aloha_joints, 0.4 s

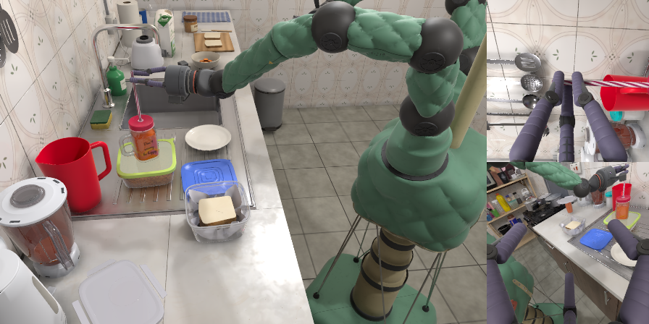R joints 10 23 21 88 60 87 31, 507 -50 375, -13 99 -7, 94 15 29, 102. L joints 19 7 60 60 15 -49 91, 719 485 332, 84 53 0, 27 -42 -87, 13. Torso joints 301. Camera -91 1031 773, 48 -62 -62, -78 -63 2
[0.337, 0.122, 1.052, 1.049, 0.259, -0.859, 1.589, 0.12, 0.173, 0.403, 0.364, 1.537, 1.055, 1.512, 0.534, 1.00, 0.301]

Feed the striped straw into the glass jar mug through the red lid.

[0.383, 0.264, 1.084, 0.979, 0.185, -0.954, 1.661, 0.00, 0.173, 0.403, 0.364, 1.538, 1.055, 1.512, 0.533, 1.00, 0.301]
